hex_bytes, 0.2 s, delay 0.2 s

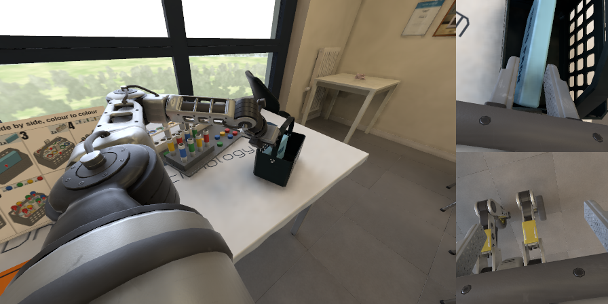R 369 144 -91, 0 100 0, 53 0 -85, 110. L 148 303 467, 49 74 46, 76 -11 -64, 29. Base. Head 58 36. Camera 1191, 0 59 81, 100 0 0

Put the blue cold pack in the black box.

8008008008008008000007F27FB67880A81D80A7E0800800800800800
